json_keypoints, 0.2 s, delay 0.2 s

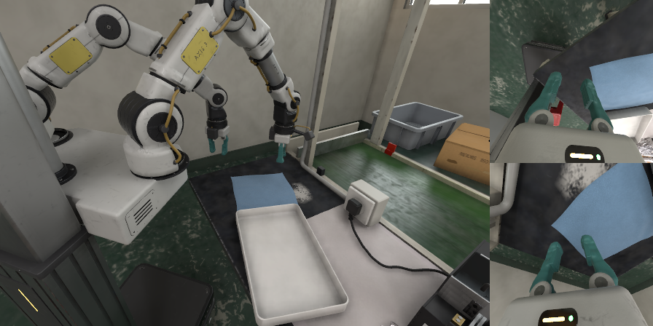R 393 -407 105, 0 0 -100, -100 -2 0, 30. L 366 -185 104, -1 1 -100, -7 -100 -1, 30. Camera -322 -505 522, 81 26 -53, 31 -95 0
{"right": {"points": [393.6, -407.5, 225.3, 417.8, -406.6, 105.2, 368.3, -407.6, 105.4]}, "left": {"points": [366.9, -186.1, 223.8, 364.4, -210.2, 103.6, 367.9, -160.4, 103.9]}}

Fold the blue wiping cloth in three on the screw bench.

{"right": {"points": [426.1, -408.6, 180.9, 446.6, -418.1, 60.5, 401.6, -397.4, 61.4]}, "left": {"points": [356.7, -232.3, 180.6, 353.5, -259.1, 61.1, 358.5, -209.5, 60.2]}}
